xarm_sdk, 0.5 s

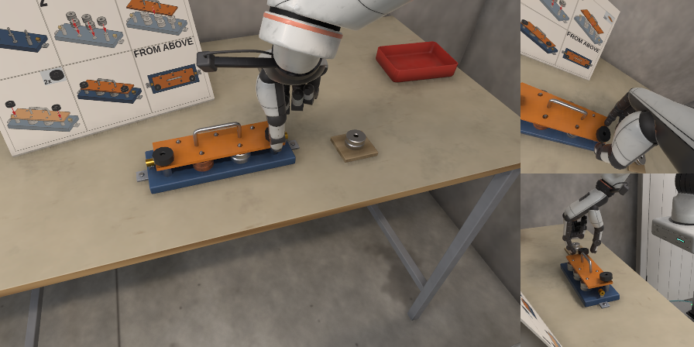R 624 141 73, -1 -1 -100, 94 -33 -1, 26, tips 22 34 177, 22 100 178, 9 61 104, -14 58 91, -31 56 81. Camera 139 359 507, 65 -25 -72, -36 -93 0
arm.set_servo_cartesian([624.5, 141.3, 72.6, -179.7, 1.0, 70.6])
arm.set_gripper_position(160)
arm.move_thumb(21.5, 33.5, 176.5)
arm.move_index(21.6, 99.7, 178.5)
arm.move_middle(8.9, 61.3, 104.3)
arm.move_ring(-14.5, 58.0, 91.0)
arm.move_little(-31.1, 56.5, 81.0)

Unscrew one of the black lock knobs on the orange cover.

arm.set_servo_cartesian([624.5, 141.4, 72.6, -179.6, 1.1, 63.2])
arm.move_thumb(21.7, 33.6, 176.6)
arm.move_index(21.5, 99.1, 178.4)
arm.move_middle(8.7, 61.6, 105.7)
arm.move_ring(-14.5, 57.6, 93.0)
arm.move_little(-29.6, 55.4, 84.0)
